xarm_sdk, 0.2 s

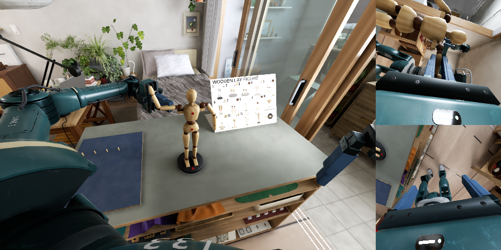R 326 -133 363, 0 0 -100, 0 -100 0, 110. L 434 321 315, -12 -99 -6, 5 -7 100, 15. Base. Head 31 38. Camera 103 45 571, 67 41 -62, 52 -86 0
right.set_servo_cartesian([326.4, -133.0, 363.1, -179.9, 0.0, 0.0])
right.set_gripper_position(850)
left.set_servo_cartesian([433.8, 320.6, 314.8, 93.6, 3.5, -6.9])
left.set_gripper_position(116)
base.move(0.0, 0.0, 0.0)
head.move(31.2, 38.4)

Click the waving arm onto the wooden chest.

left.set_servo_cartesian([433.8, 320.6, 310.8, 93.6, 3.5, -6.8])
left.set_gripper_position(0)
